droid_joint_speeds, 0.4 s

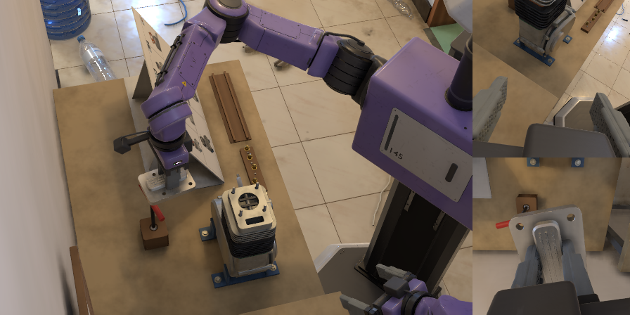R joints 122 65 71 95 61 123 8, 503 -365 352, 0 0 -100, 37 93 0, 25. L joints 104 65 71 124 -29 -52 -49, 395 63 282, -10 -80 -59, -99 13 0, 94. Torso joints 755. Base. Camera 1100 268 1592, -47 -37 -80, -66 75 5

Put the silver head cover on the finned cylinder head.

[0.09, -0.01, 0.00, 0.25, 0.10, 0.01, -0.46, 0.81, 0.00, 0.00, 0.00, 0.00, 0.00, 0.00, 0.00, 0.00, 0.000, 0.000, 0.000, 0.000]
